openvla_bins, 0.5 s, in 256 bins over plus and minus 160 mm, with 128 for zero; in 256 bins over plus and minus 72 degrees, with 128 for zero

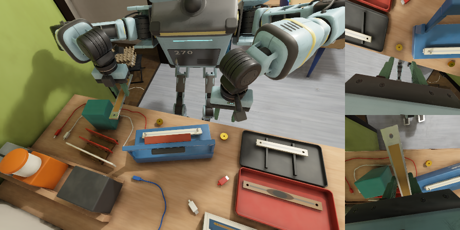R -199 -89 634, 11 56 82, 99 2 -15, 31. L 180 6 549, 11 55 83, -97 -13 21, 45. Camera 624, -11 -55 -82

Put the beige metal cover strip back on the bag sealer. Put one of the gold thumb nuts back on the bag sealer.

144 137 122 131 143 151 46 139 130 125 124 108 99 104
